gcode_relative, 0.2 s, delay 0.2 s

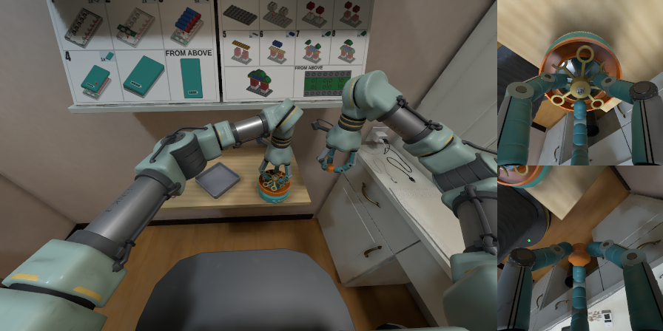R 488 -297 160, -1 0 -100, 22 -98 0, 23, tips 0 -20 145, 16 9 145, -18 9 145. L 514 -123 92, 1 0 -100, 94 -35 0, 38, tips 0 27 147, 23 -14 146, -23 -13 147. Base. Head -3 44. Camera 109 -7 545, 71 -3 -70, -5 -100 0

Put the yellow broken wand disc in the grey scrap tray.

T1 G91 G1 X0.0 Y0.0 Z0.0 A0.0 B0.0 C0.0 S8.1
T2 G91 G1 X0.5 Y0.9 Z-1.8
